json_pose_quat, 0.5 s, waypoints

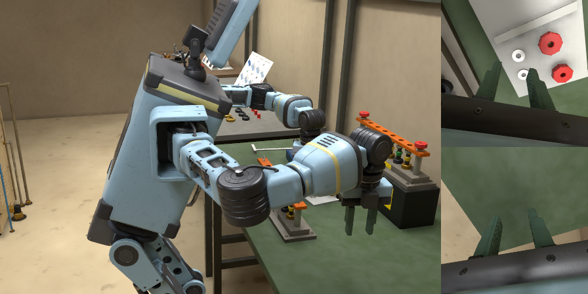R 436 -486 181, 0 1 -100, 100 -6 0, 38. L 488 48 71, -1 1 -100, 93 -36 -1, 38. Base. Camera -1 -1346 731, 12 93 -36, 99 -13 0
{"right": {"position": [0.436, -0.486, 0.181], "rotation": [0.002, -0.727, -0.687, -0.003], "gripper": 0.038}, "left": {"position": [0.488, 0.048, 0.071], "rotation": [0.005, -0.825, -0.566, 0.000], "gripper": 0.038}, "base": [0.000, 0.000, 0.000]}

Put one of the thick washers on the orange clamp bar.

{"right": {"position": [0.435, -0.487, 0.181]}, "left": {"position": [0.496, 0.054, 0.055], "rotation": [0.003, -0.838, -0.546, -0.004]}}
